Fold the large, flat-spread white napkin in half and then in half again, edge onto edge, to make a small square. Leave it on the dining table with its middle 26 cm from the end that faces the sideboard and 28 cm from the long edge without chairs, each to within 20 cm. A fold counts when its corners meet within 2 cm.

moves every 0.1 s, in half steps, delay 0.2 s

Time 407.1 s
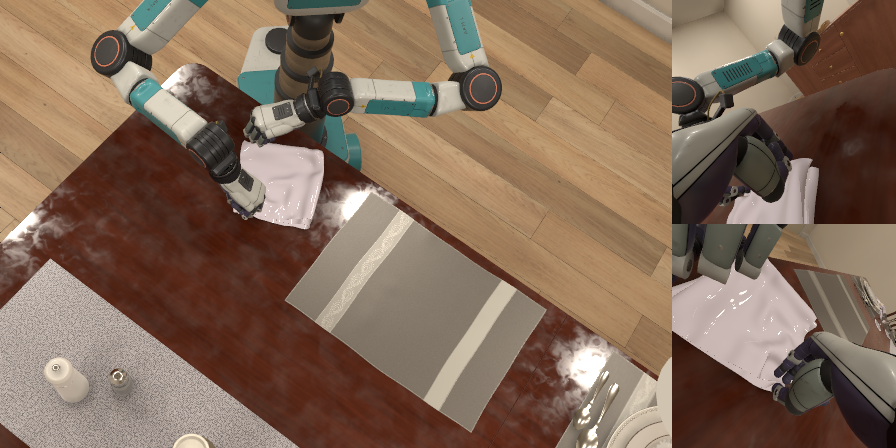C565 R497883429477597491595520478004t516540620i523559622m506558622r492531576l482532569e431847495 L503874468467594492591534522000t521455580i518451619m506464587r491468578l480468571e622846488

Rt500503501i500503501r500499496
Rt499491502
Rt499490502
Rt499490502
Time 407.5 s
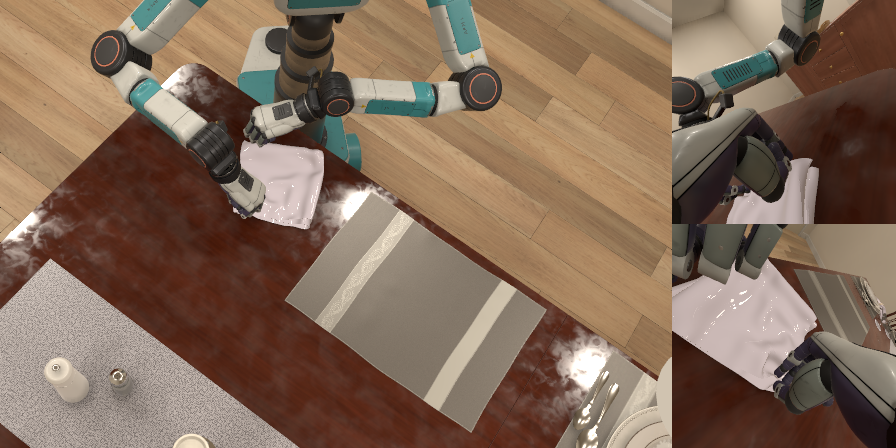C565 R497883429477597491595520478002t516542620i523559622m506557622r492529572l483530563e431847495 L503874468467594492591534522000t521455580i518451619m506464587r491468578l480468571e622846488

Rt499490501
Rt499490501
Rt498490501
Rt498490501
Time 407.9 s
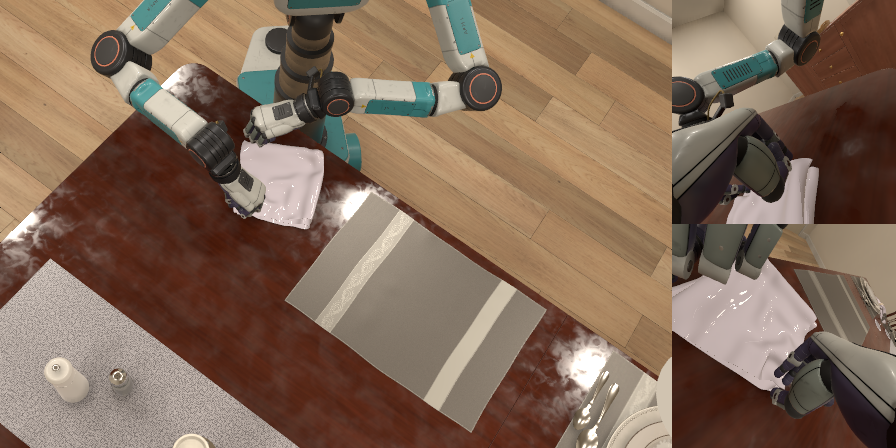C565 R497883429477597491595520478013t514530622i523560622m506557622r492529571l483530563e431847495 L503874468467594492591534522000t521455580i518451619m506464587r491468578l480468571e622846488

Rt498490500
Rt498490500
Rt499492500
Rt499494500
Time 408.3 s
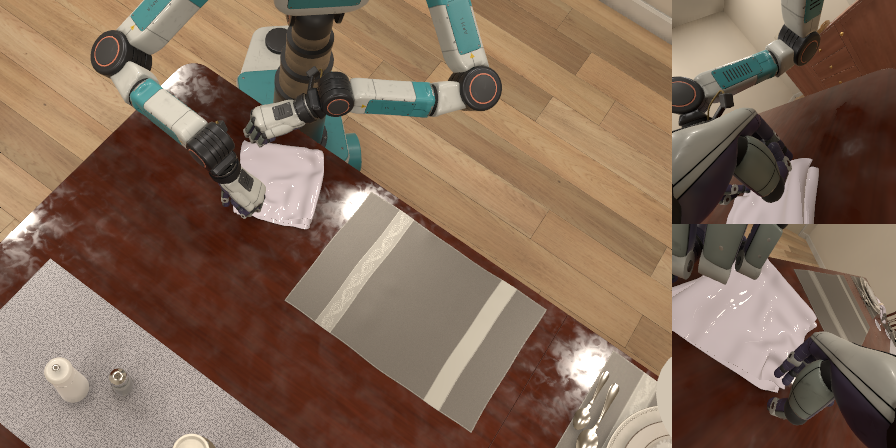C565 R497883429477597491595520478024t512519624i523560622m506557622r492529571l483530563e431847495 L503874468467594492591534522000t521455580i518451619m506464587r491468578l480468571e622846488

Rt499496500
Rt500496500
R500504500t500497500 L500506489500494504500
R500506500t500497500 L500518477497488510500
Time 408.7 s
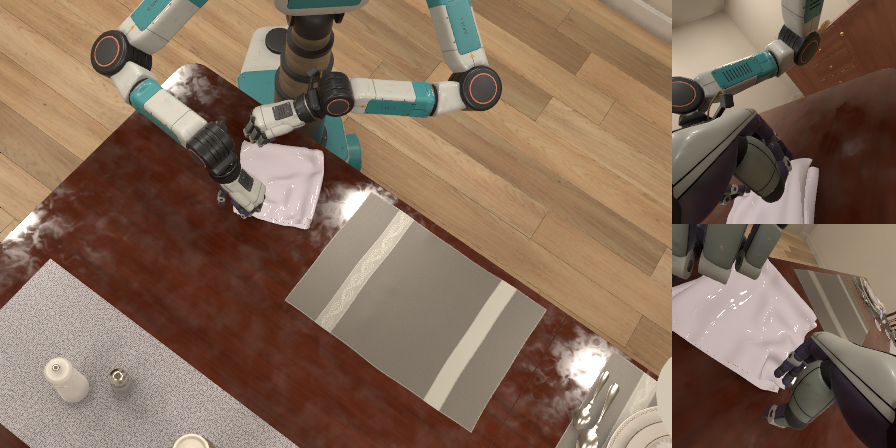C565 R497883429477597491595520478035t511509623i523560622m506557622r492529571l483530563e431847495 L503874468467594492591534522000t521455580i518451619m506464587r491468578l480468571e622846488

Rt499497500 L501524470495486515500
R498508501t499497500 L500526468495484515500
Rt499497500 L500524478495488510500
Rt500497500 L501520491
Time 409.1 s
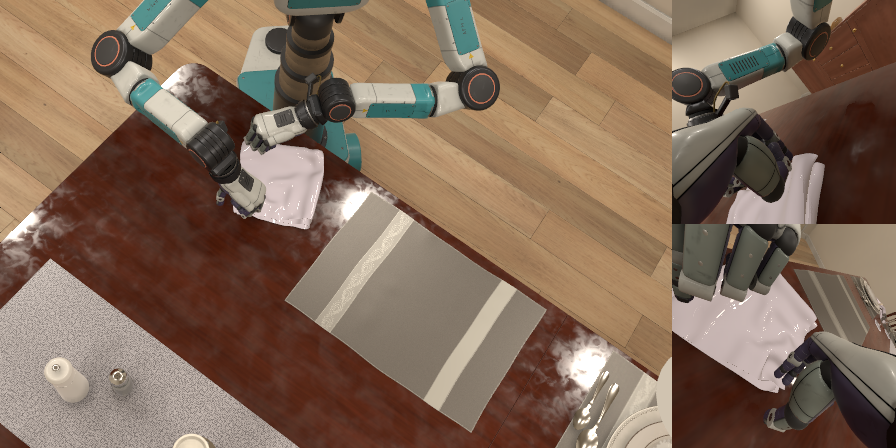C565 R497883429477597491595520478038t510505623i523559622m506557622r492529571l483530563e431847495 L503877463461591488587541528000t521455580i518451619m506464587r491468578l480468571e623851493

Rt500497500 L501518497
Rt500497500 L500520500
Rt499497500 L498520501
Rt499497500 L498518501
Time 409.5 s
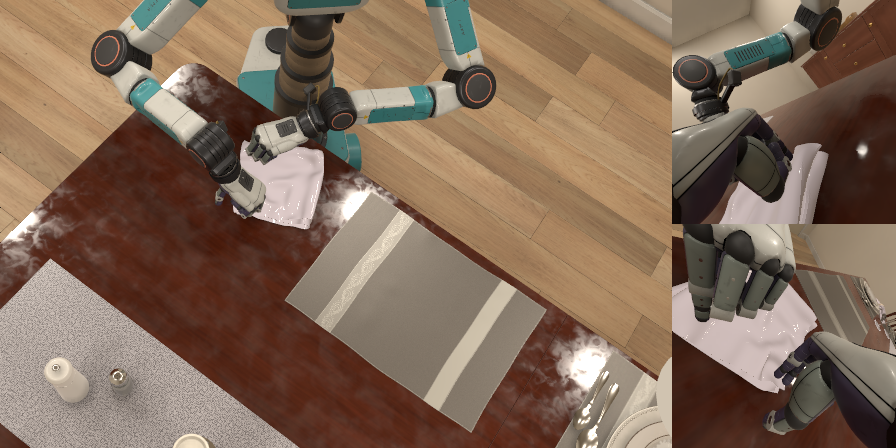C565 R497883429478597491596520478041t510502624i523558622m506557622r492529571l483530563e431847495 L503881460458589484583545532000t521455580i518451619m506464587r491468578l480468571e622855497

L500512504
Rt500498500 L502504510
L505502513
Rt500499500 L504502516
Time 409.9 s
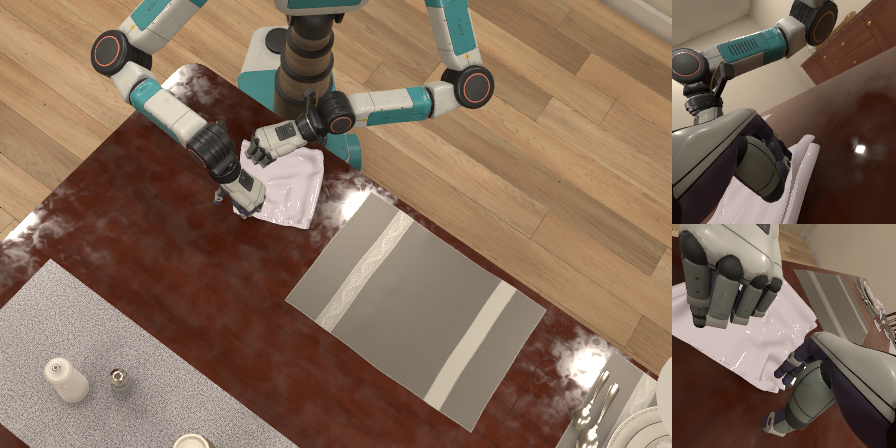C565 R497883429478597491596520478045t509498624i523558622m506557622r492529571l483530563e431847495 L503885461458589484583546532000t521455580i518450619m506464587r491468578l480468571e622857498

L503502514
L503502514
L504502516
L504502516
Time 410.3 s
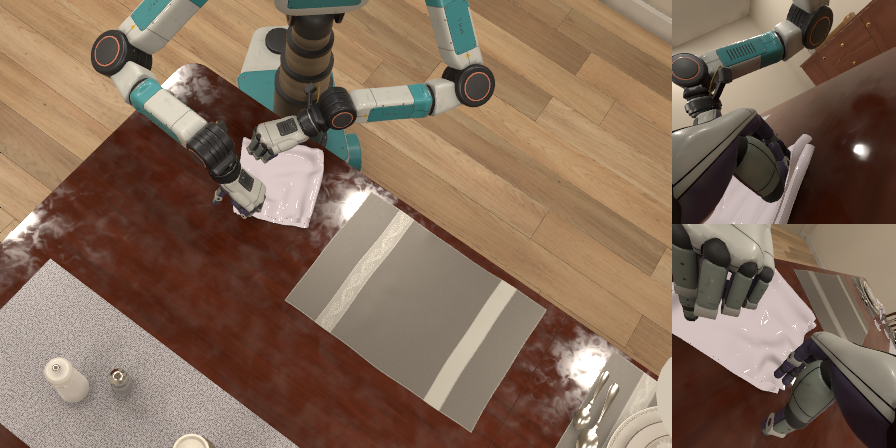C565 R497883429478597491596520478046t509497623i523558622m506557622r492529571l483530563e431847495 L504885464458589483583546532000t521455580i518449620m506464587r491468578l480468571e623858500

L502502510
Li500502499
hold
Li500503499
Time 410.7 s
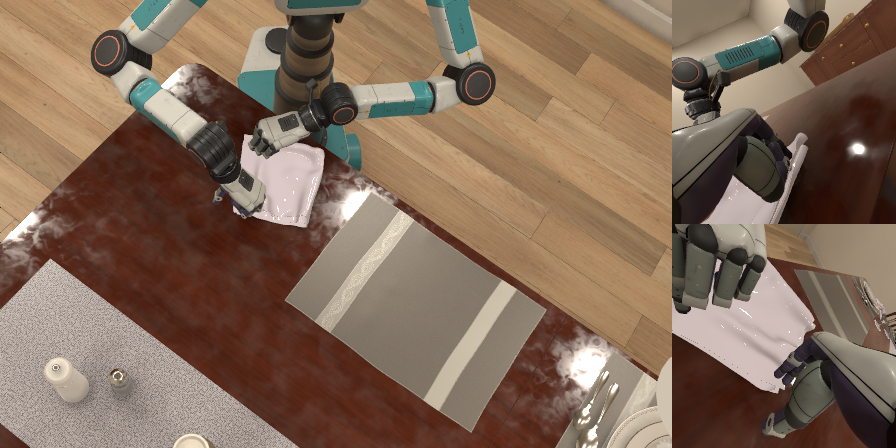C565 R497883429478597491596520478046t509497623i523558622m506557622r492529571l483530563e431847495 L505885466458589483583546532000t521455580i518449620m506464587r491468578l480468571e624859502

Li500504499
L503490501
L508474499502502499500
L522458490502504499500
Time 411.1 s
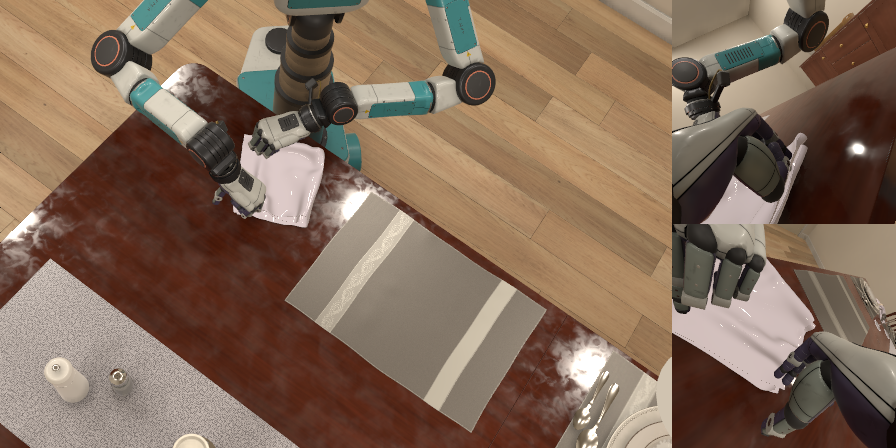C565 R497883429478597491596520478046t509497623i523558622m506557622r492529571l483530563e431847495 L504885467458589483583545532000t521455580i517449620m506464587r491468578l480468571e624859502

L537448479500504500500i500499500
L552454467499506498500
L562466455501506497500
L564478443502506499500
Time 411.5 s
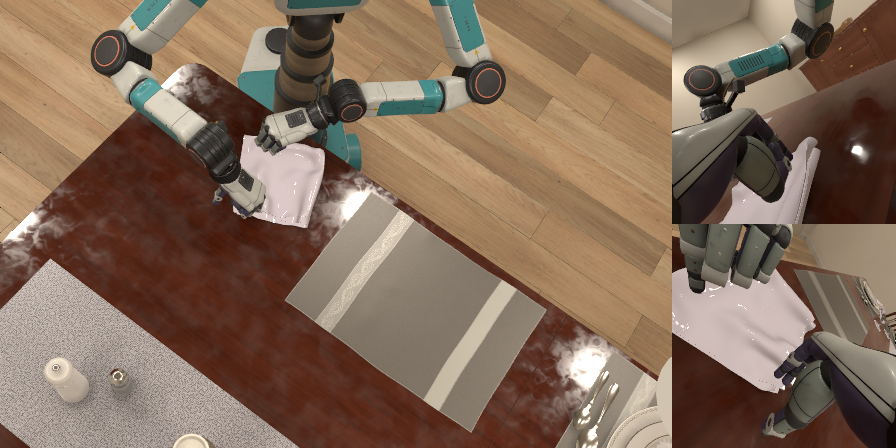C565 R497883429478597491596520478046t509497623i523558622m506557622r492529571l483530563e431847495 L509877465458589485584545530000t521455580i518452619m506464587r491468578l480468571e629852499

L560488434502506499500
L553498426501506497500
L544506421
L534510416500504500500
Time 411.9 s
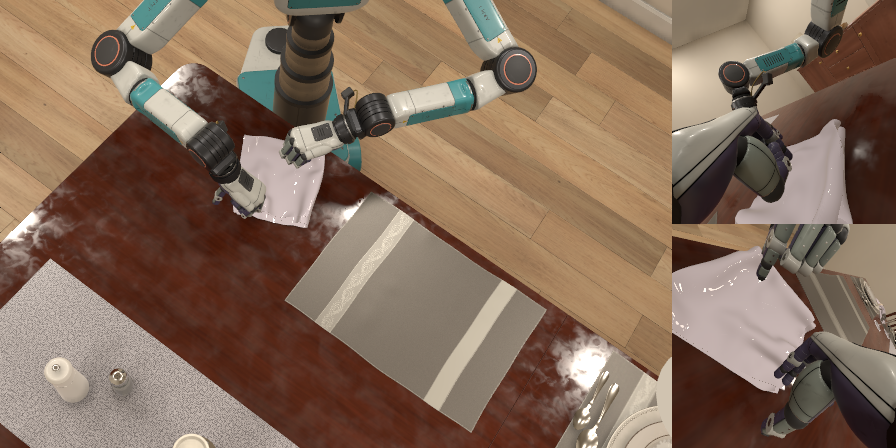C565 R497883429478597491596520478046t509497623i523558622m506557622r492529571l483530563e431847495 L523872453458590487586544526000t521455580i518451619m506464587r491468578l480468571e640834493

L521512415500504500500
L507514418502504499500
L497516426499504498500
L494512440499502498500
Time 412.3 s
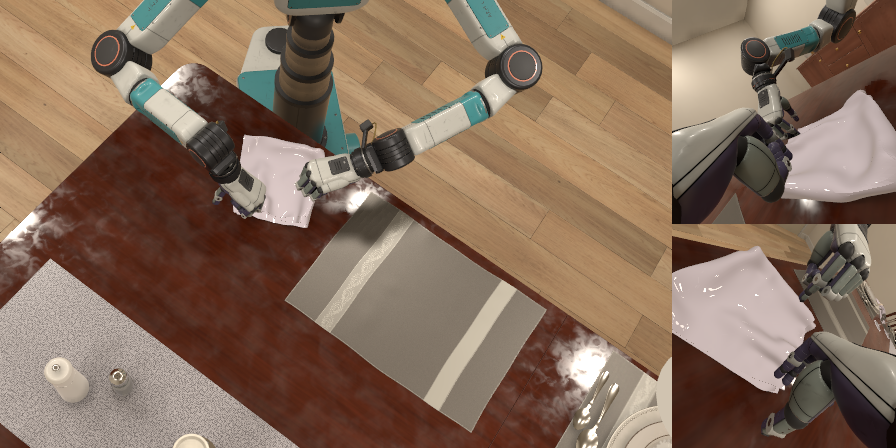C565 R497883429478597491596520478046t509497623i523558622m506557622r492529571l483530563e431847495 L531874434458590489587543524000t521455580i518451619m506464587r491468578l480468571e638830489

L494510457e467506481
L494506474e480500488
Le494500496
hold
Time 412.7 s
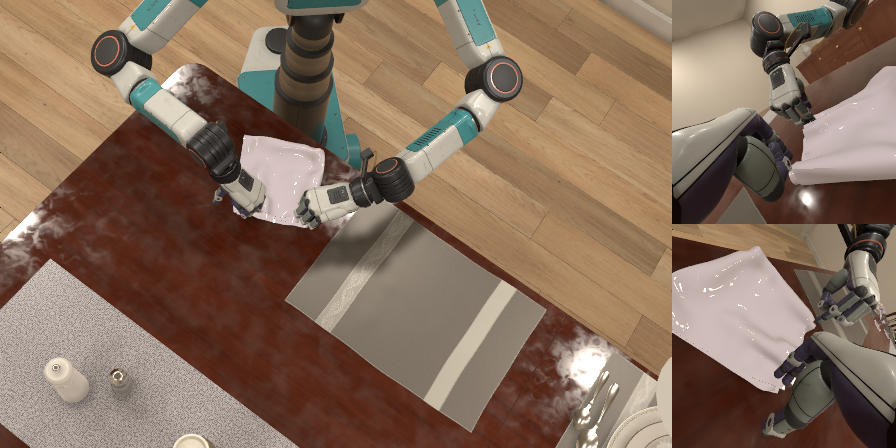C565 R497883429478597491596520478046t509497623i523558622m506557622r492529571l483530563e431847495 L530877421459591490588542522000t521455580i518451619m506464587r491468578l480468571e629834485

hold
hold
L491506504501500497500
L482514505500502496500
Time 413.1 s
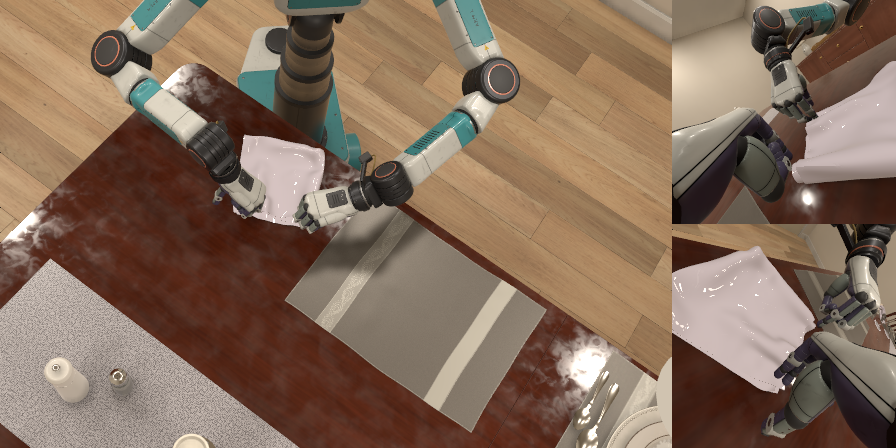C565 R497883429478597491596520478046t509497623i523558622m506557622r492529571l483530563e431847495 L530877420459591490588542522000t521455580i518451619m506464587r491468578l480468571e628834484

L479518506500500494500
L481518507502500493500
L487516505
L494516500
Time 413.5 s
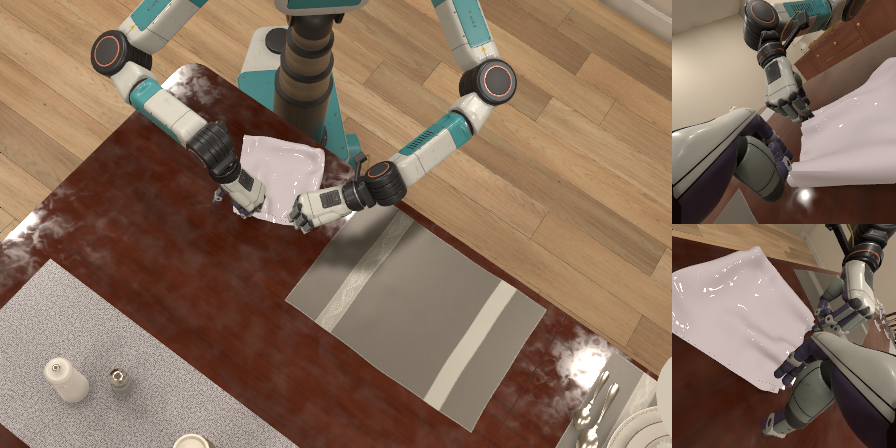C565 R497883429478597491596520478046t509497623i523558622m506557622r492529571l483530563e431847495 L527880421462592490589539522000t521455580i518451619m506464587r491468578l480468571e626834483

L500514500
L502514499
L500514500
L500514500
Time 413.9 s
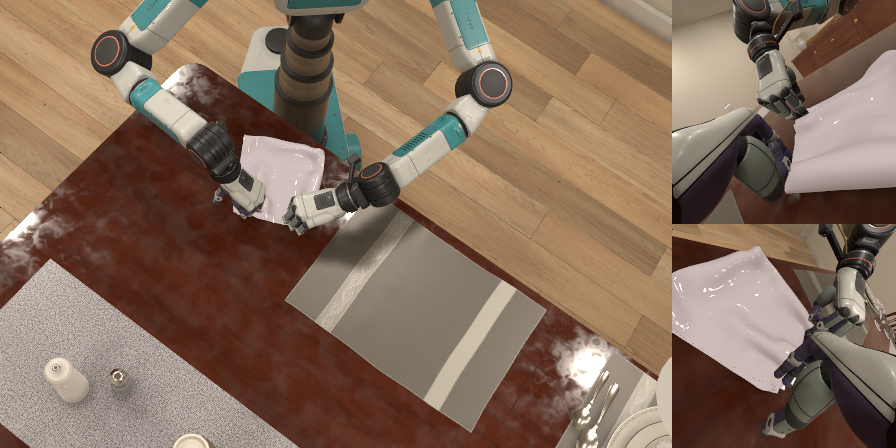C565 R497883429478597491596520478046t509497623i523558622m506557622r492529571l483530563e431847495 L525883421463593491590538522000t521455580i518451619m506464587r491468578l480468571e624835482

L504508499
L510504498
L513504499
L513504499i500501500
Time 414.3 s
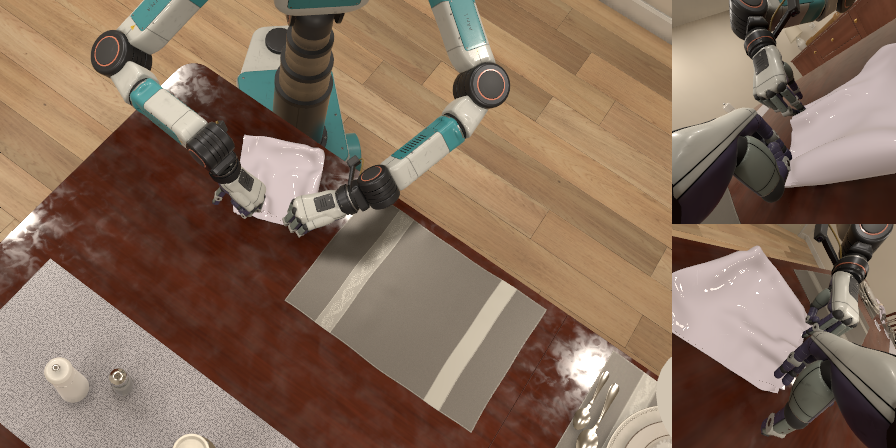C565 R497883429478597491596520478046t509497623i523559622m506557622r492529571l483530563e431847495 L526885421463593491590538522000t521455580i518450619m506464587r491468578l480468571e623837483

L514504497
L514504497i500503499e509492501
L514502497i501504499e509492501
L514502497
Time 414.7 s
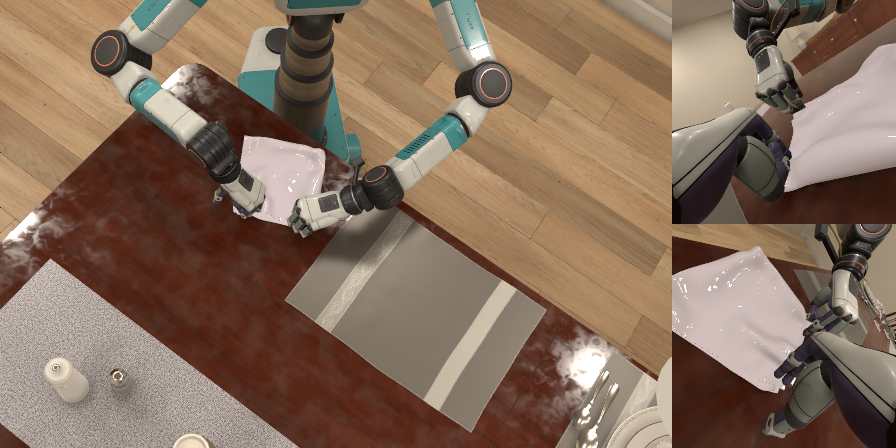C565 R497883429478597491596520478046t509497623i523559622m506557622r492529571l483530563e431847495 L528885421463592491590538522000t521455580i517448620m506464587r491468578l480468571e625837484

L513504499i501504498
L513504499
hold
Li501507498
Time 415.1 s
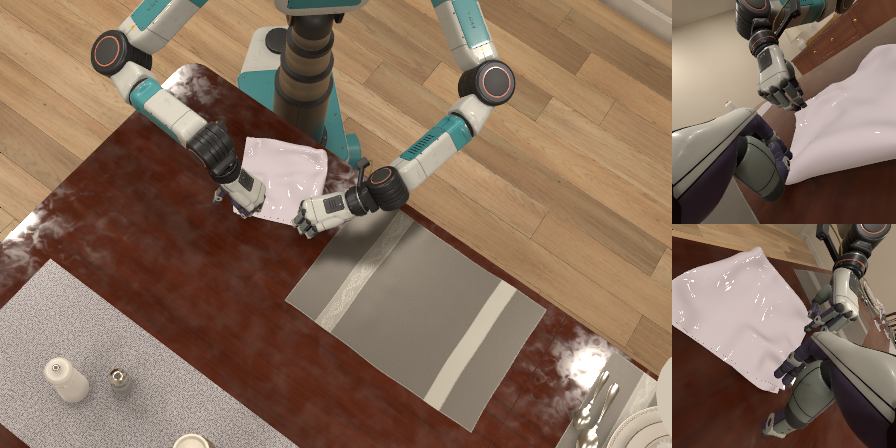C565 R497883429478597491596520478046t509497623i523558622m506557622r492529571l483530563e431847495 L531885421463592491590538522000t521455580i518449620m506464587r491468578l480468571e626836484

Li500506498
Li501506497
L504504499i500504498
L504502499
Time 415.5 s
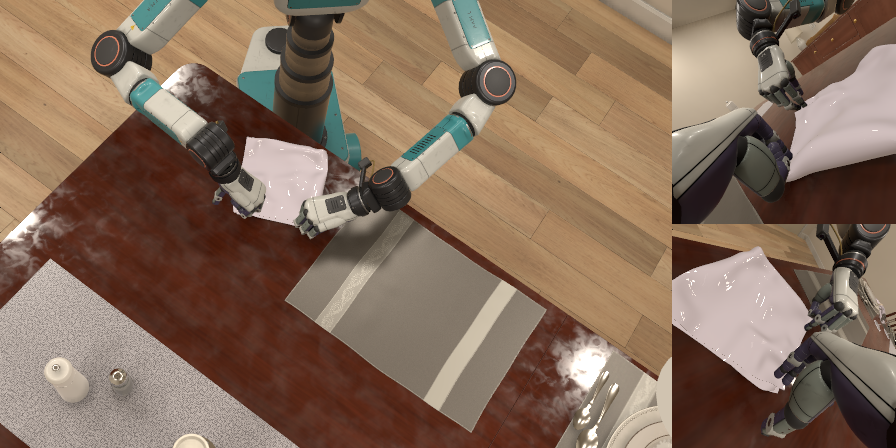C565 R497883429478597491596520478047t509497623i523559622m506557622r492529571l483530563e431847495 L531885420463592491590538522000t521455580i518451619m506464587r491468578l480468571e627836485

L501492502i501506498
L499480503i501507497
L497474503i500503499
L494476507i499497501
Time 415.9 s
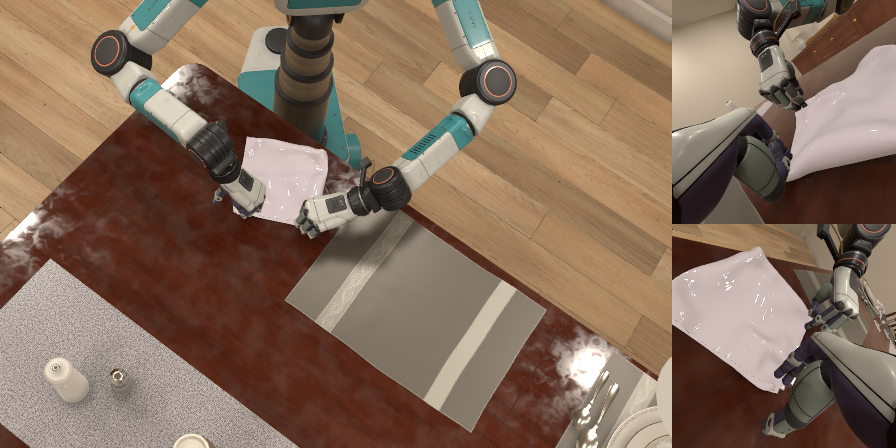C565 R497883429478597491596520478046t509497623i523558622m506557622r492529571l483530563e431847495 L532885421463593491590538522000t521455580i518454618m506464587r491468578l480468571e627836485

L486486518i499496502
L475496531
L472502539i499497501
L473506536i500497501
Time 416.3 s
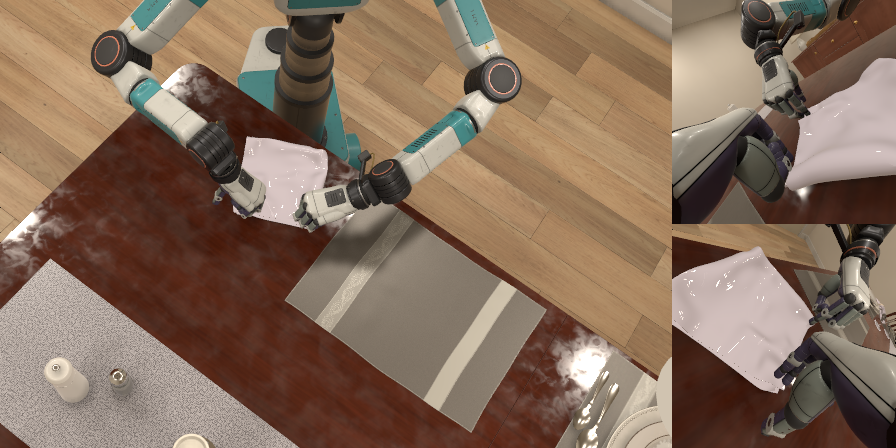C565 R497883429478597491596520478046t509497623i523558622m506557622r492529571l483530563e431847495 L530880423463593491590538522000t521455580i518454618m506464587r491468578l480468571e628833484

L485512521e499494498
L494518507i500499500e495500498
L500520500e494510502
L500520500e495514504
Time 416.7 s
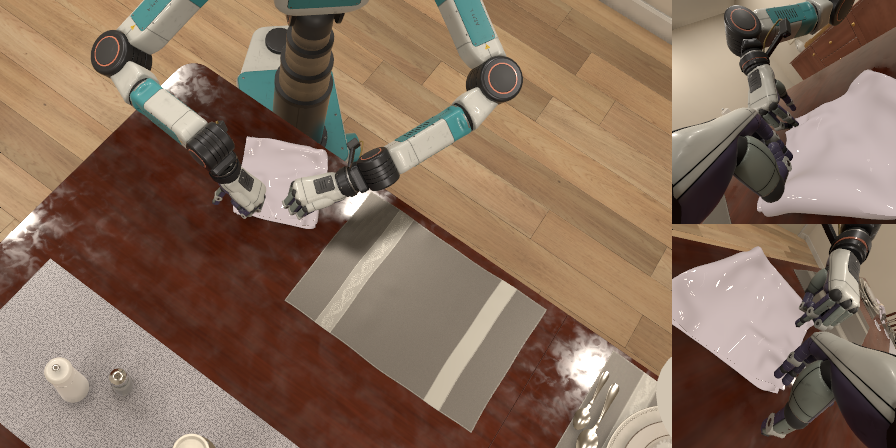C565 R497883429478597491596520478046t509497623i523559622m506557622r492529571l483530563e431847495 L525882430463593491590538522000t521455580i518450619m506464587r491468578l480468571e629832484

L504510499i500502499e500510504
L508504499
L513504499i500502500
L513502501i500503500
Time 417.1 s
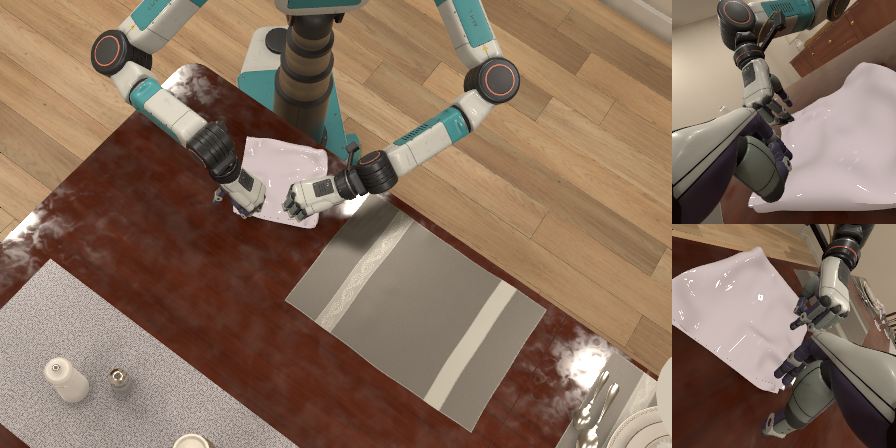C565 R497883429478597491596520478047t509497623i523559622m506557622r492529571l483530563e431847495 L525885430463593491590538522000t521455580i518450619m506464587r491468578l480468571e628834485

L513502501
L513504499i500501499
L513504499
L513500499
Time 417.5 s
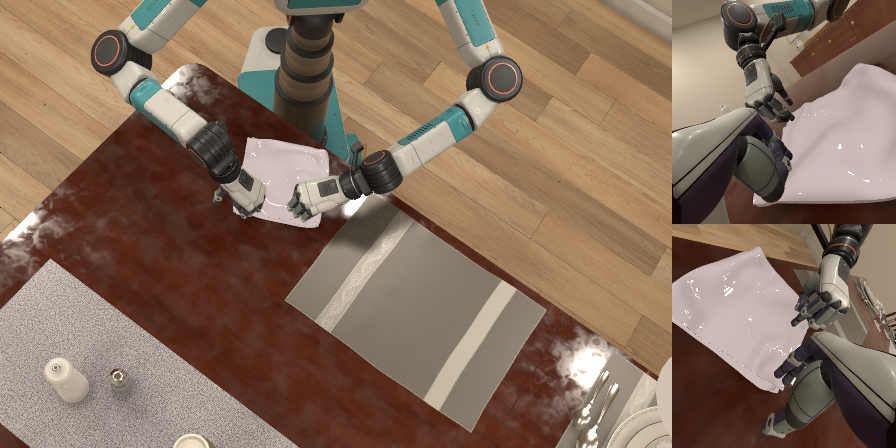C565 R497883429478597491596520478047t509497623i523559622m506557622r492529571l483530563e431847495 L528885430463593491590538522000t521455580i518451619m506464587r491468578l480468571e630834486

L511490500
L505476502
L501468504
L503468507
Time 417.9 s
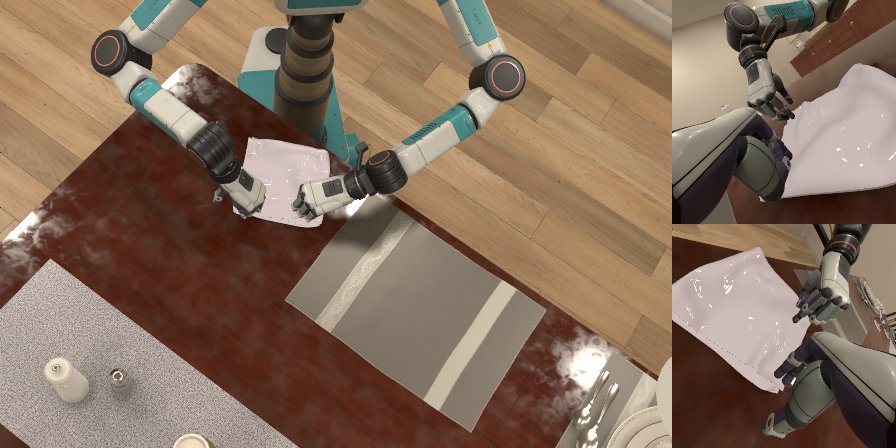C565 R497883429478597491596520478046t509497623i523558622m506557622r492529571l483530563e431847495 L530884430463593491590538522000t521455580i518450619m506464587r491468578l480468571e632834487

L506466521
L509464535i500499500
L514466553e540462515
L518474568
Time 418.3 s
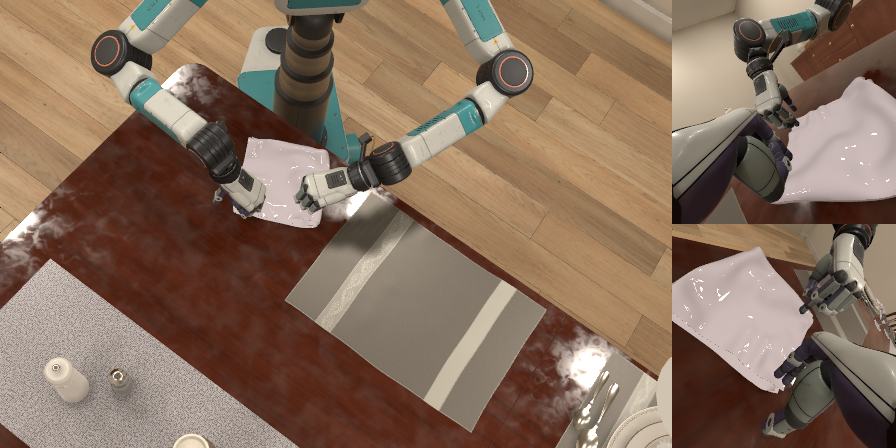C565 R497883429478597491596520478046t509497623i523558622m506557622r492529571l483530563e431847495 L531877432463593491590538522000t521455580i518451619m506464587r491468578l480468571e635829487

L521482576
L521492576
L518498564
L512500549
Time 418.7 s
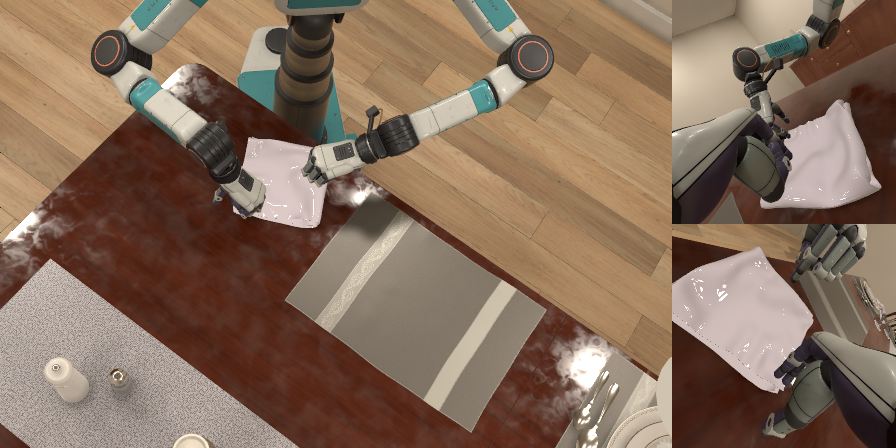C565 R497883429478597491596520478046t509497623i523558622m506557622r492529571l483530563e431847495 L535871446463593491590538522000t521455580i518450619m506464587r491468578l480468571e645822492

L506500526
L501500508
hold
hold
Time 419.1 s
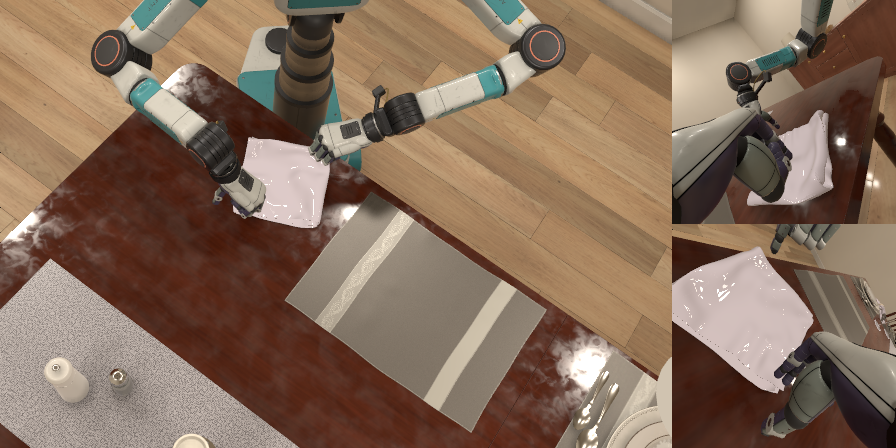C565 R497883429478597491596520478046t509497623i523558622m506557622r492529571l483530563e431847495 L538871457463593491590538522000t521455580i518450619m506464587r491468578l480468571e650821498

L508506505
L516510513e514494514
L520512518
L517512517
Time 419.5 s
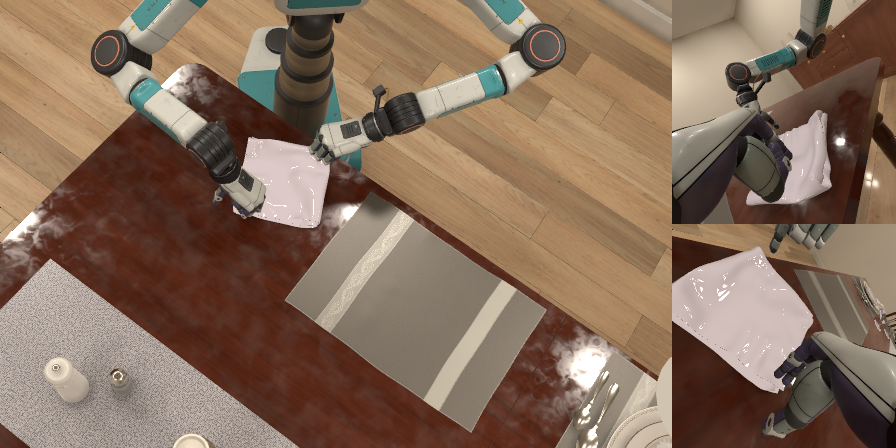C565 R497883429478597491596520478046t509497623i523558622m506557622r492529571l483530563e431847495 L539872458463593491590538522000t521455580i518450619m506464587r491468578l480468571e651822499

L511518511
L501522504
L498522501
L499522498
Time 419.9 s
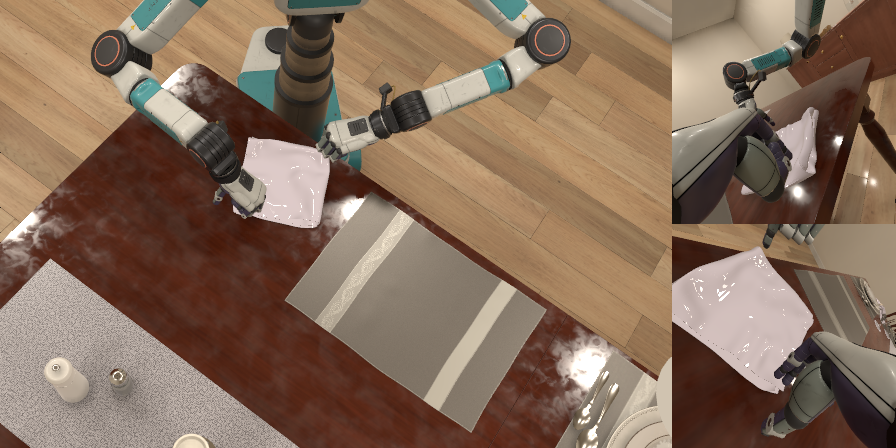C565 R497883429477597491596520478046t509497623i522558622m506557622r492529571l483530563e431847495 L543875461463593491590538522000t521455580i518450619m506464587r491468578l480468571e654822503

L499520498
L500520500
L500522500
R500508500 L500520500
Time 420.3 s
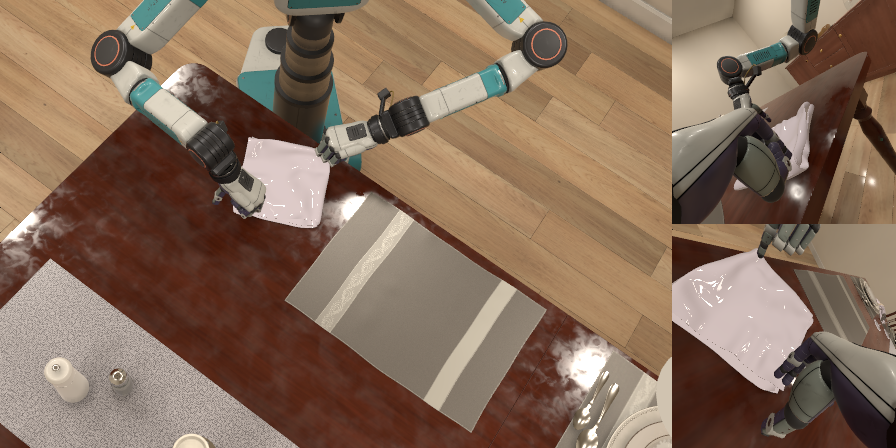C565 R497883429478597491596520478046t509497623i523558622m506557622r492529571l483530563e431847495 L542879461463593491590538522000t521455580i518450619m506464587r491468578l480468571e653824502

L500512500
L500502500
L500482500
L499462498i500501500
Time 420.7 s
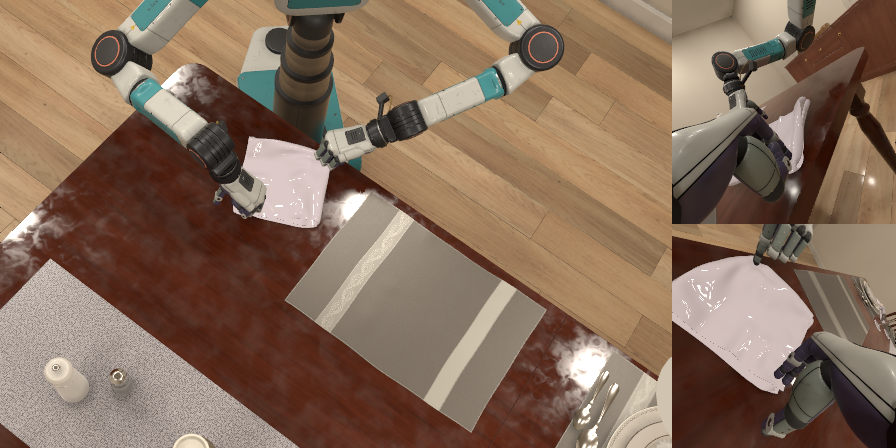C565 R497883429478597491596520478046t509497623i522558622m506557622r492529571l483530563e432847495 L542883461463593491590538522000t521455580i518450619m506464587r491468578l480468571e652826503

L497454499
L493456498500498500500
L474466499499496503500
L452478499498492505500
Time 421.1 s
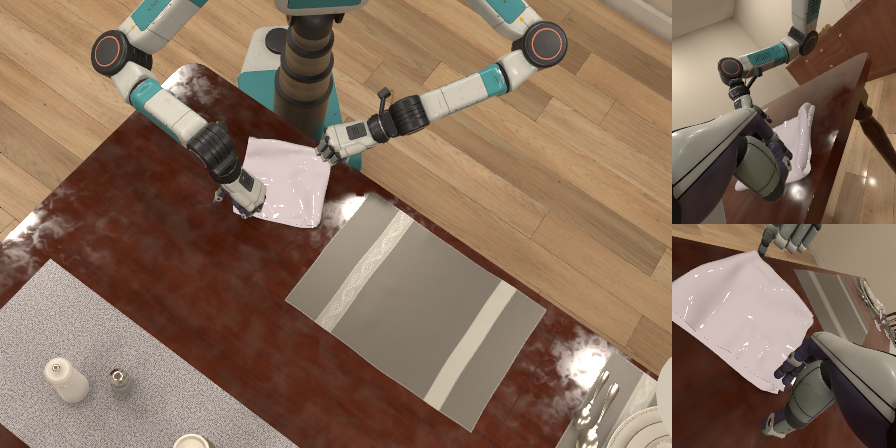C565 R497883429478597491596520478046t509497623i522558622m506557622r492529571l483530563e432847495 L542877461463593491590538522000t521455580i518450619m506464587r491468578l480468571e653823502

L432492501498490507500
L422502498498490507500
L419512495498490507500
L421516494498492505500
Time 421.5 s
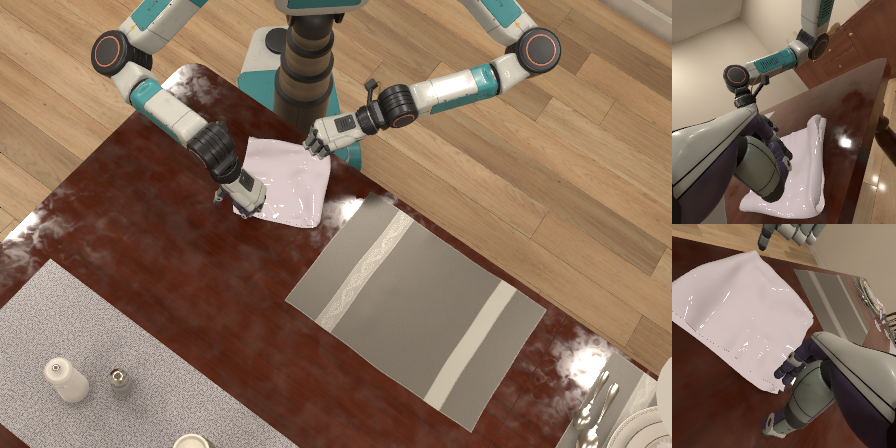C565 R497883429477597491596520478046t509497623i522558622m506557622r492529571l483530563e432847495 L533872461461591488587541526000t521455580i518450619m506464587r491468578l480468571e649828499

L433518494497494503500
R498508501 L448516494497494503500
L473508497499496503500
hold
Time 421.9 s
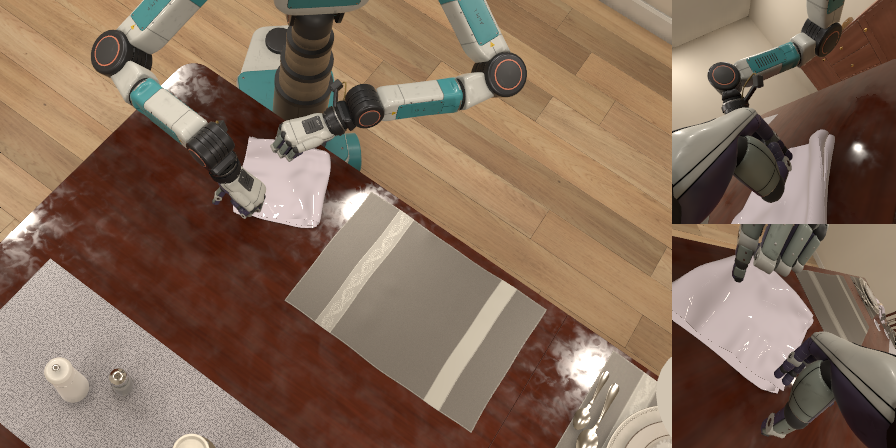C565 R497883429478597491595520478046t509497623i522558622m506557622r492529571l483530563e432847495 L515875460458590485584544531000t521455580i518450619m506464587r491468578l480468571e635844496

hold
R498508501
R496506501 L498500501
R498504501
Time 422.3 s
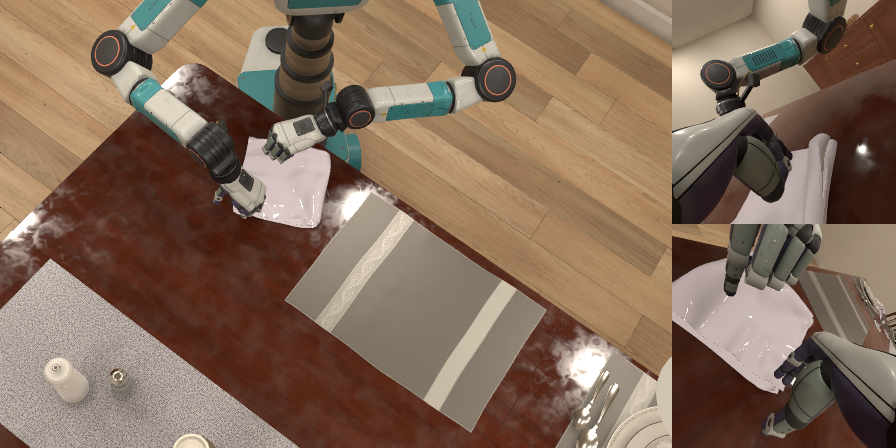C565 R497883429478597491596520478046t509497623i522558622m506557622r492529571l483530563e431847495 L512876459458589484583545532000t521455580i518450619m506464587r491468578l480468571e631847496

R498500501
R498498501
R498494501
R500484500
R500474500
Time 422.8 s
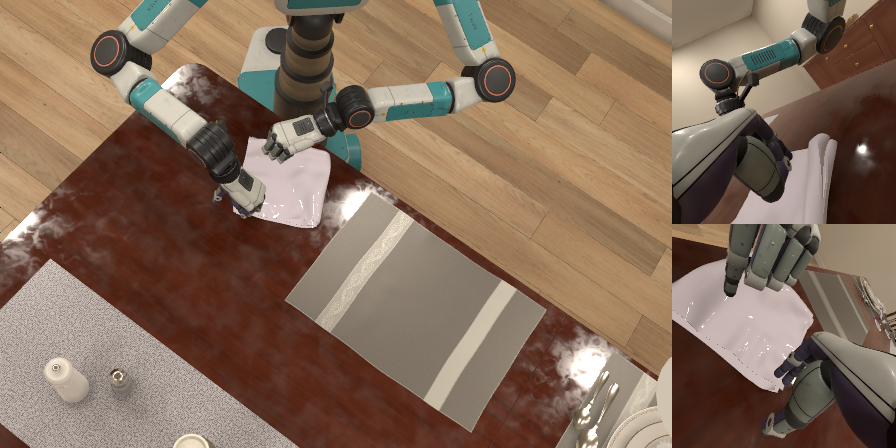C565 R497883429477597491595521478047t509497623i523560622m506557622r492529571l483530563e431847495 L512876459458589484583545532000t521455580i518450619m506464587r491468578l480468571e631847496

R500470500
R500472500
R500484500
hold
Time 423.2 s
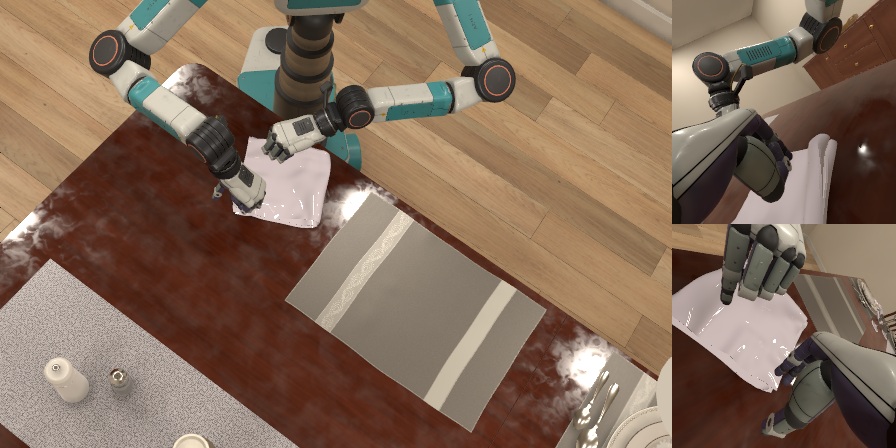C565 R497878429477597491595521478048t509497623i523562623m506557622r492529571l483530563e431846494 L512876459458589484583545532000t521455580i518450619m506464587r491468578l480468571e631847496

hold
R493502516499508498500 L498504501
R484508532499516496500 L496508500
R480510538498520494500 L494510500
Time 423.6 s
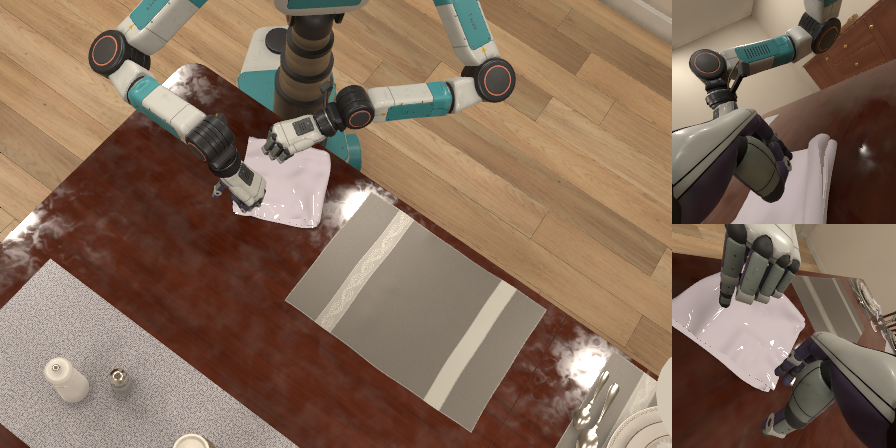C565 R497876429477597491595521478048t509497623i523562623m506557622r492529571l483530563e431845493 L512876459458589484583545532000t521455580i518450619m506464587r491468578l480468571e631847496

R481510535498520494500 L496510500
R481512535498520494500 L496510500
R483512532498518494500 L494508500
R489510521499510496500 L494508500
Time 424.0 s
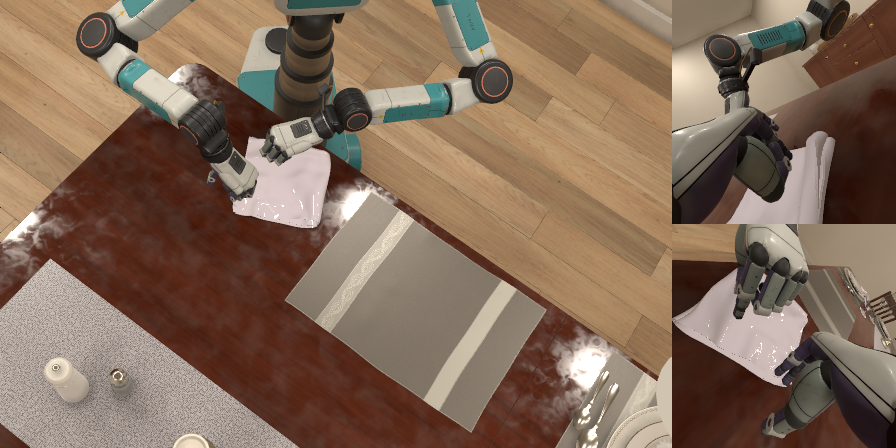C565 R492879437480598493591516463048t509497623i523562623m506557622r492529571l483530563e424843502 L511879459458589484583545532000t521455580i518450619m506464587r491468578l480468571e630849496

R496512506 L496510500
R500512500 L497512499
R503514501 L498512501
R500512500 L500514500
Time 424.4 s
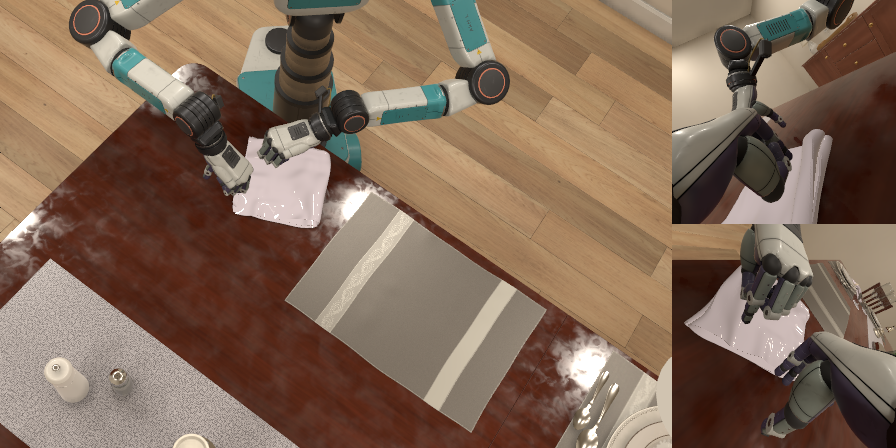C565 R490882441481598493589514457048t509497623i523562623m506557622r492529571l483530563e420841509 L510881459458589484583545532000t521455580i518450619m506464587r491468578l480468571e629850496

R500512500 L500514500
L500514500
L501514502
L501508504
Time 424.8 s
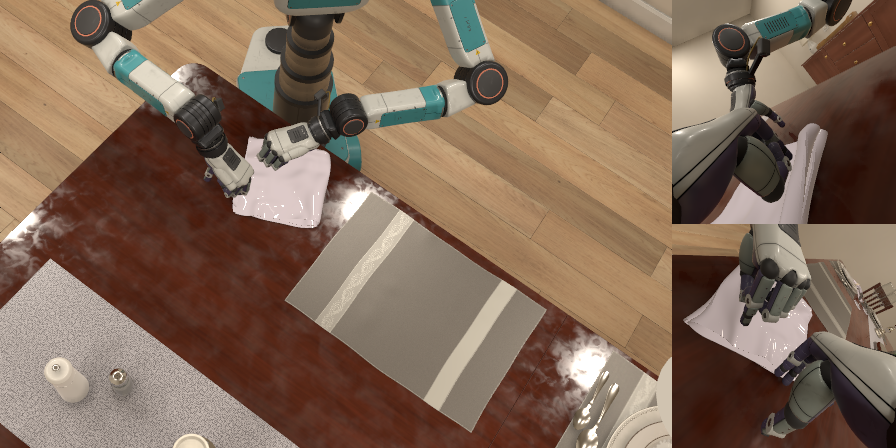C565 R491884441482598493589513457048t509497623i523561623m506557622r492529571l483530563e420842510 L509884459458589484583545532000t521455580i518450619m506464587r491468578l480468571e628851497

L500502506
L501502508
L501500508
L501500508
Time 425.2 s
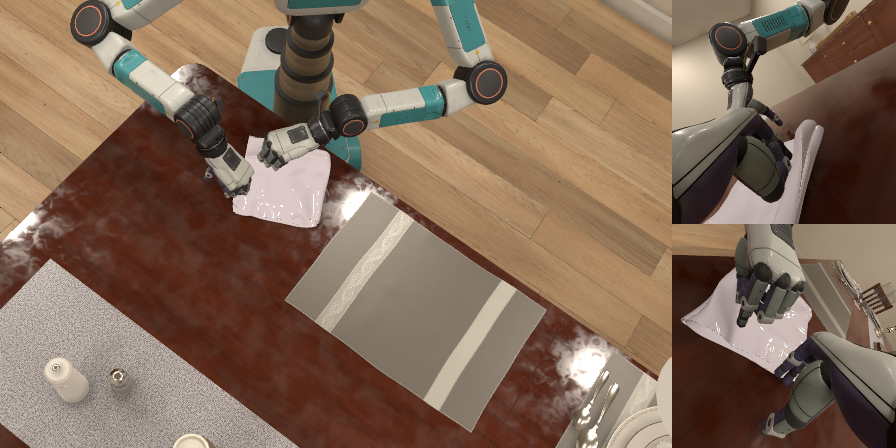C565 R491884441482598493589513457048t509497623i523561623m506557622r492529571l483530563e420842510 L510885460457589484583546532000t521455580i518450619m506464587r491468578l480468571e628852498

L501502508
hold
hold
hold
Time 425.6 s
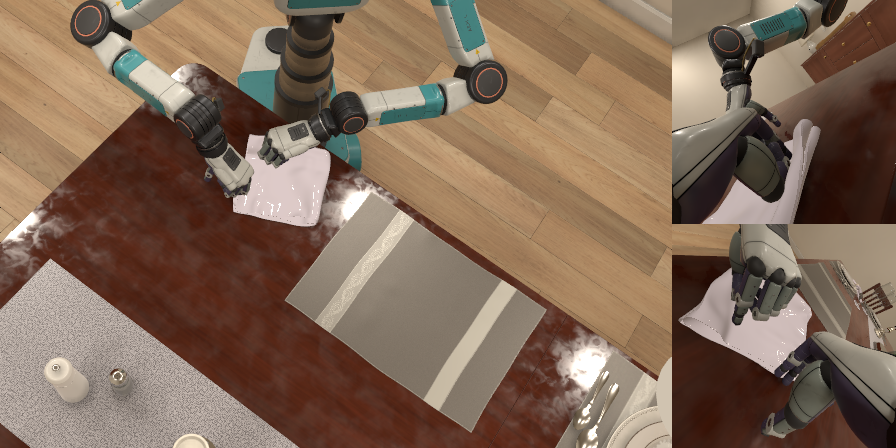C565 R491884441482598493589513457048t509497623i523561623m506557622r492529571l483530563e420842510 L510885461458589484583546532000t521455580i518449620m506464587r491468578l480468571e629853499

L498492501
L500482500
R496498501 L506470498
R498488501 L513460495
R499478496503494497500 L516454496e520466484
